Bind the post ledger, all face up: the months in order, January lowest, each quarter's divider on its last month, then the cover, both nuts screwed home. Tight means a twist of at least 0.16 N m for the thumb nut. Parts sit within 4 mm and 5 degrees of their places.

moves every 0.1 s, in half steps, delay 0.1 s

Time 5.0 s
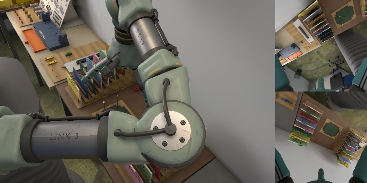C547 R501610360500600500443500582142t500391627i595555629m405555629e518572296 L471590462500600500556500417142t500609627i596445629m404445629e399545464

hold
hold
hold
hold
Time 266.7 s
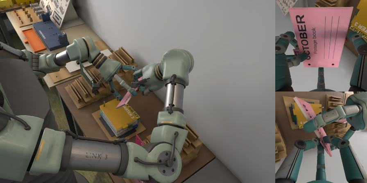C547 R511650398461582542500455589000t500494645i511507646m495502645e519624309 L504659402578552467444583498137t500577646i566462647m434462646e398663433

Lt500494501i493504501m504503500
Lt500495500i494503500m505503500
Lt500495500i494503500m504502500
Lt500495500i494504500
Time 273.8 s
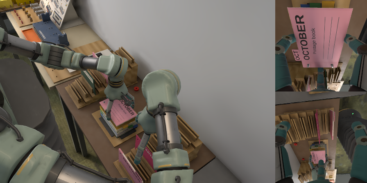C547 R520654343500600500400500500142t500415645i573543645m427542645e519614276 L488695407499600500459500409118t500565647i559465647m442464646e423649432

L497520501
hold
hold
hold
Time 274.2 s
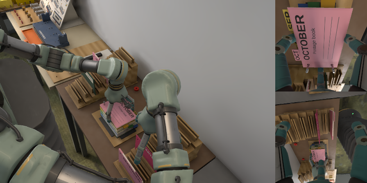C547 R520654343500600500400500500142t500415645i573543645m427542645e519614276 L488699407499600500459500409118t500564647i559464647m442464646e422651430

hold
Lt500494501i495504501m500501500
L496498500t500501500i500500501m500499500
L496496500t500502500i501499500m499499500
L496494500t500503500i502499500m498499500
L498486499t500503500i503499500m497499500
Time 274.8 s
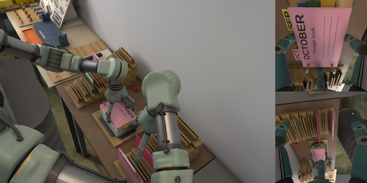C547 R520654343500600500400500500142t500415645i573543645m427542645e519615276 L488699407499600500459500409122t500566647i560463647m441463646e422651430

L498476499t500508500i507497500m494497500
L498452499i505498500m495498500e514480512
L497428501t500506499i503500500m497500500
L497420501i500501500e523448538
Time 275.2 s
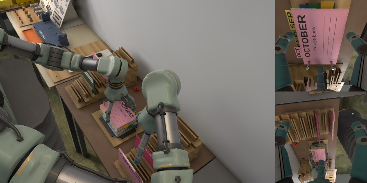C547 R520654343500600500400500500142t500415645i573543645m427542645e519614276 L488697407499600500459500409135t500574647i566461647m435461646e423650431

L497428501e525440544
L496450500e519452534
Le513470520
hold
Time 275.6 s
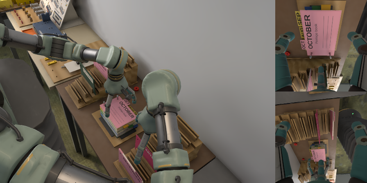C547 R520654343500600500400500500142t500415645i573543645m427542645e519614276 L488685407500600500459500409136t500576646i566462647m434462646e426642437

hold
hold
hold
L493486510500502500500t500491500i493505500m508505500
L489474521501506498500t500487500i490506500m511507500
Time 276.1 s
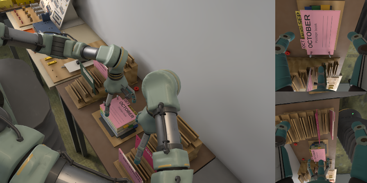C547 R520654343500600500400500500142t500415645i573543645m427542645e519614276 L488685407499600500459500409136t500576646i566462647m435462646e426641438

L480452539501512498500i490506500m511507500e491456549
L472434556502516496500t500493500i490506500m511506500e484438568
L466416573502520496500t500496500i490506500m511506500e476426580
L462410581504524497500t500496500i490506500m511506500e470426579
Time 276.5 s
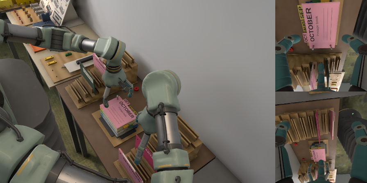C547 R520654343500600500400500500142t500415645i573543645m427542645e519614276 L485678413501600501454501411106t500562647i553470647m449470646e425636444

L458412589503526499500t500495500i490506500m511506500e462436573
L456420594503526499500t500492500i490506500m511506500e454446566
L453434604503528499500t500491500i490506500m510506500e441462560
L450446609504528497500t500491500i490506500m510506500e432474556
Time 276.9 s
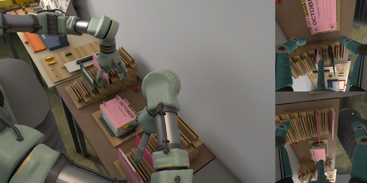C547 R520654343500600500400500500142t500415645i573543645m427542645e519615276 L480667424502600502444503417085t500557647i542476647m460477646e419626456

L447456616504530497500t500491500i489506500m510506500
L446462618504530497500t500488500i489506500m510506500e421478550
L445470620504530497500t500488500i489506500m510506500e420482545
L446478618504528497500t500488500i489506500m509506500e422492535
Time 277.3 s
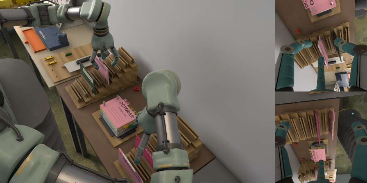C547 R520654343500600500400500500142t500415645i573543645m427542645e519615276 L473659441504600503432505427059t500545647i530483647m472483646e408621465

L447496616504526497500t500488500i495503500m504503500e427514522
L450514609504524497500t500488500i495503500m504502500
L457534590504518497500t500494500i498501500m501500500
L465546570504514497500t500495498i489507496m511506496
